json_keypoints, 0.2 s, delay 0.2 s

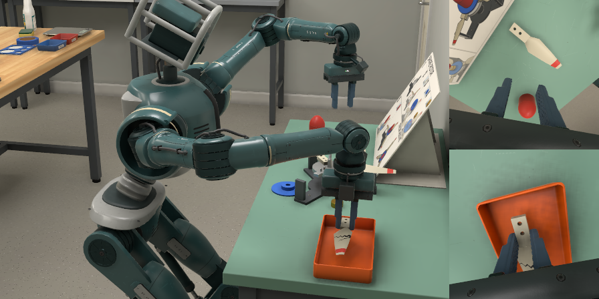R 527 -291 49, -1 1 -100, 100 0 -1, 19. L 463 307 137, 0 0 -100, -88 -47 0, 38. Base. Camera 613 -1713 791, -23 90 -37, 97 24 -1
{"right": {"points": [528.4, -291.7, 168.7, 507.5, -291.1, 49.0, 546.7, -291.0, 48.5]}, "left": {"points": [462.8, 306.8, 257.0, 436.8, 293.2, 137.1, 488.3, 320.3, 137.0]}, "base": [0.0, 0.0, 0.000]}

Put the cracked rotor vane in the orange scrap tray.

{"right": {"points": [532.7, -302.5, 136.2, 521.5, -302.3, 16.3, 541.5, -302.2, 16.1]}, "left": {"points": [496.7, 273.2, 204.2, 488.7, 245.4, 84.2, 505.6, 301.1, 84.3]}, "base": [-0.2, 0.1, 0.000]}
